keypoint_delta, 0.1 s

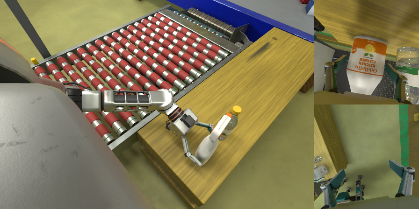R 636 311 -75, 0 100 0, 67 0 -75, 144. L 203 647 241, 68 42 -60, 66 0 75, 130. Camera 724, 0 81 58, 100 0 0

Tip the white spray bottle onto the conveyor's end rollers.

R500500500497500504503500497 L502502497501500500501501500
